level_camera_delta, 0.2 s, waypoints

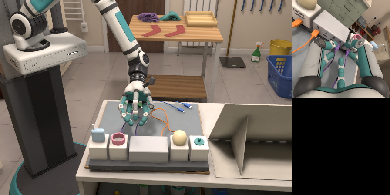R -41 599 812, -3 52 -85, -95 26 19, 44, tips 0 -30 147, 28 -10 146, 18 24 146, -18 24 146, -29 -9 146. Base. Camera 1560, 0 53 85, 100 0 0

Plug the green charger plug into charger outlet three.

R500500500t500500500i500500500m500500500r500500500l500500500 B500500500
